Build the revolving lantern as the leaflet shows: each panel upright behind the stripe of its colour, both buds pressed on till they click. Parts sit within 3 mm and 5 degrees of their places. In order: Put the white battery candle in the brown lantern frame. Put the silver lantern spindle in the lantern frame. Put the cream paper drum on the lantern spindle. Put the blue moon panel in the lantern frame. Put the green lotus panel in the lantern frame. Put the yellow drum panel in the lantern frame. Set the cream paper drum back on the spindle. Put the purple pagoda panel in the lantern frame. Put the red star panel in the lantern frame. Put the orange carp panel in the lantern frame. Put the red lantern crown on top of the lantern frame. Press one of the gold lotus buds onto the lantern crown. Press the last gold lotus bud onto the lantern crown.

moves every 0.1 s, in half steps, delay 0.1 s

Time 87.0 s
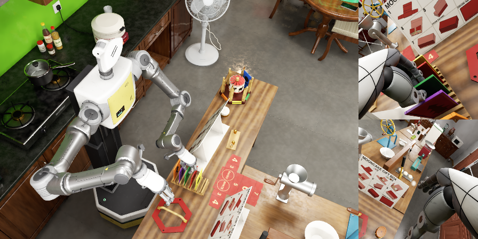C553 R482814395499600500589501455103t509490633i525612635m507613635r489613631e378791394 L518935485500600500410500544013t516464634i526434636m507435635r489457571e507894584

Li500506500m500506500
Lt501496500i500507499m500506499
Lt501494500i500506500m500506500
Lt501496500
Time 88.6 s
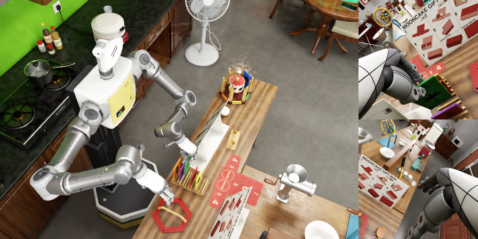C553 R482814395499600500589501455103t509490633i525612635m507613635r489613631e378790394 L518903485500600499410500544000t517459634i525442636m506443635r489455562e515886576

L524386507502504500500t501484494r500498499e562422475
L531388512500506500500t500484494i498509496e580396492
L538388515500508500500t500484494e581384506
L540392518500510500500t500484494e575378517
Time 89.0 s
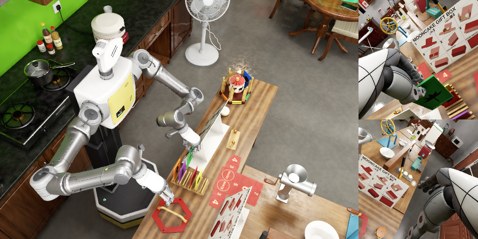C553 R482814395499600500589501455103t509490633i525612635m506613635r489613631e378790394 L522879485500600499411501546000t517459634i525443636m507443635r489453560e527871571

L545398519500512500500t500484494e571368537
L564440526498516500500t500484494e558384574
L584488530498522500500t500484494e533434599
L599520537498524500500t500484494e511480604
